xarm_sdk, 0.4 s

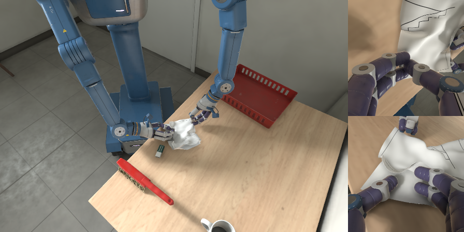R 488 184 18, -7 91 -40, 93 20 29, 21, tips 0 -20 145, 12 19 147, -12 19 146. L 466 303 43, 11 -48 -87, 19 -85 50, 0, tips 0 5 144, 12 -3 146, -12 -3 146. Camera 997 153 799, -60 6 -80, 13 99 -2
right.set_servo_cartesian([488.5, 183.7, 17.6, 143.7, -60.4, 134.7])
right.set_gripper_position(145)
right.move_thumb(0.0, -19.6, 145.4)
right.move_index(11.5, 19.1, 146.8)
right.move_middle(-11.5, 18.7, 146.4)
left.set_servo_cartesian([465.8, 303.5, 42.5, 150.3, 0.0, 12.4])
left.set_gripper_position(0)
left.move_thumb(0.0, 5.1, 143.8)
left.move_index(11.5, -3.0, 145.9)
left.move_middle(-11.5, -2.8, 145.6)

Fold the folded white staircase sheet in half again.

right.set_servo_cartesian([488.7, 184.3, 14.1, 143.7, -59.9, 134.6])
right.set_gripper_position(169)
right.move_thumb(0.0, -23.6, 146.4)
right.move_index(11.5, 18.5, 146.8)
right.move_middle(-11.5, 18.8, 146.4)
left.set_servo_cartesian([466.2, 302.1, 18.8, 150.5, -0.1, 12.0])
left.move_thumb(0.0, -4.0, 139.8)
left.move_index(11.5, 6.3, 142.9)
left.move_middle(-11.5, 4.2, 142.6)
